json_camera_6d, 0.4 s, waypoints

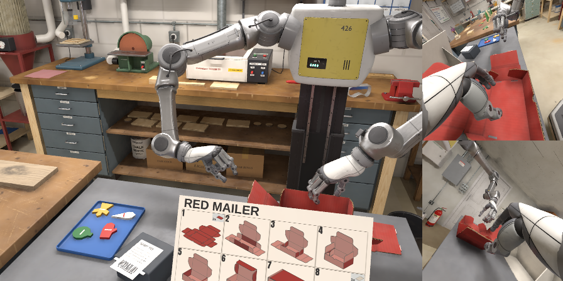R 56 111 1135, 64 76 8, 67 -51 -54, 18, tips 15 26 134, 17 75 136, 7 47 80, -11 43 71. L 344 158 1049, -3 79 61, 98 -9 16, 59, tips 12 -13 134, 25 -88 135, 6 -88 135, -11 -89 131. Base. Camera 1568, -1 -90 -43
{"right": {"position": [0.056, 0.111, 1.135], "rotation": [0.370, -0.402, 0.838, 0.669, -0.510, -0.540], "gripper": 0.018, "thumb": [0.015, 0.026, 0.134], "index": [0.017, 0.075, 0.136], "middle": [0.007, 0.047, 0.080], "ring": [-0.011, 0.043, 0.071]}, "left": {"position": [0.344, 0.158, 1.049], "rotation": [-0.183, -0.602, 0.777, 0.983, -0.087, 0.164], "gripper": 0.059, "thumb": [0.012, -0.013, 0.134], "index": [0.025, -0.088, 0.135], "middle": [0.006, -0.088, 0.135], "ring": [-0.011, -0.089, 0.131]}, "base": [0.000, 0.000, 0.000]}

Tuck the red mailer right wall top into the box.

{"right": {"position": [0.117, 0.148, 1.119], "rotation": [0.317, -0.415, 0.853, 0.667, -0.542, -0.511], "gripper": 0.018, "thumb": [0.015, 0.027, 0.134], "index": [0.016, 0.075, 0.136], "middle": [0.007, 0.047, 0.081], "ring": [-0.011, 0.043, 0.071]}, "left": {"position": [0.369, 0.193, 1.062], "rotation": [0.176, -0.458, 0.871, 0.984, 0.089, -0.152], "gripper": 0.059, "thumb": [0.012, -0.013, 0.134], "index": [0.025, -0.089, 0.135], "middle": [0.006, -0.088, 0.135], "ring": [-0.011, -0.089, 0.131]}, "base": [0.000, 0.000, 0.000]}
